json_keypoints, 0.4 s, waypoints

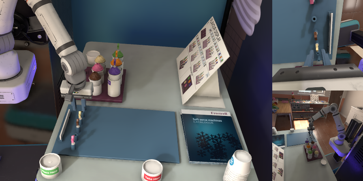R 415 -308 92, 2 18 -98, -99 14 0, 24. Camera 496 -1275 853, 11 81 -57, 99 -10 6
{"arm": {"points": [412.4, -329.1, 210.2, 436.8, -310.9, 92.1, 393.5, -304.9, 92.2]}}

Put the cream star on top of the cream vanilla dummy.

{"arm": {"points": [413.4, -329.5, 179.7, 437.8, -311.5, 61.5, 394.6, -305.4, 61.6]}}
